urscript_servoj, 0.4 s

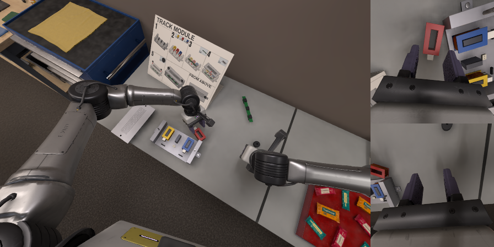R joints 82 51 -110 142 -135 86 112, 362 -206 164, 36 -9 -93, -25 -97 0, 41. L joints 68 24 -95 90 -87 67 -71, 456 19 69, -28 -31 -91, -74 67 0, 47. Torso joints 439. Base. Head 14 69. Camera 214 14 712, 35 9 -93, 25 -97 0
servoj([1.4391, 0.8921, -1.9208, 2.4807, -2.3508, 1.5017, 1.9544]) # right
rq_move(145) # right
servoj([1.1846, 0.4178, -1.6553, 1.5746, -1.5102, 1.1617, -1.2310]) # left
rq_move(127) # left
set_torso([0.439])
set_base([0.000, 0.000, 0.0000])
set_head([0.2508, 1.1996])

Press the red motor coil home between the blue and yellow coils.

servoj([1.1596, 0.4029, -1.6657, 1.5591, -1.5311, 1.1400, -1.2306]) # left
set_base([0.000, 0.000, -0.0004])
